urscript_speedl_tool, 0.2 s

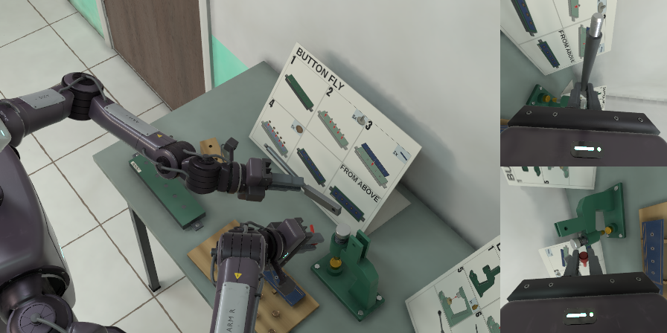R 133 1172 674, 69 60 41, -55 80 -24, 16. L 105 1175 821, 97 25 6, 26 -96 -11, 11. Base. Camera 1388, 0 80 59, 100 0 0

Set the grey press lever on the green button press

speedl(in_tool([0.100, -0.016, 0.014, -0.23, 0.48, 1.45]), a=5) # right
rq_move(254) # right
speedl(in_tool([-0.118, 0.056, 0.081, -0.06, -0.24, 0.60]), a=5) # left
rq_move(254) # left
set_base([0.000, 0.000, 0.00])
